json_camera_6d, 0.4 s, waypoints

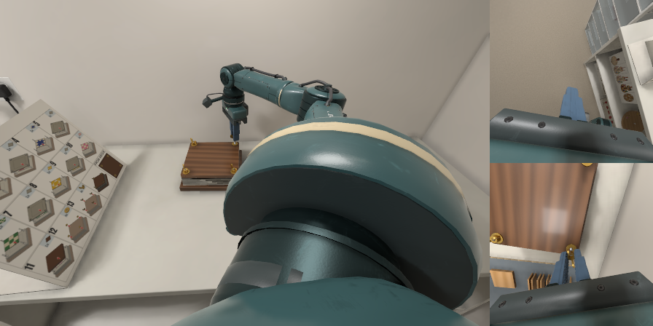R -35 -98 771, 0 77 64, -39 -59 71, 13. L -468 333 100, -33 60 73, 44 -58 68, 0. Base. Head -64 40. Camera 522, 0 -77 -64
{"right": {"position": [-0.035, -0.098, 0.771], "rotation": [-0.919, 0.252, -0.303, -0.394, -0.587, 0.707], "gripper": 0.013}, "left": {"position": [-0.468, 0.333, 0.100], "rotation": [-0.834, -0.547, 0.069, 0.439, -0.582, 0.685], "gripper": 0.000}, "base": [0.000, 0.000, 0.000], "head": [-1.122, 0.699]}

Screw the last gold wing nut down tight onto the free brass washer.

{"right": {"position": [-0.034, -0.092, 0.776], "rotation": [-0.919, 0.251, -0.303, -0.394, -0.588, 0.707], "gripper": 0.008}, "left": {"position": [-0.468, 0.333, 0.100], "rotation": [-0.834, -0.547, 0.069, 0.439, -0.582, 0.685], "gripper": 0.000}, "base": [0.000, 0.000, 0.000], "head": [-1.121, 0.699]}
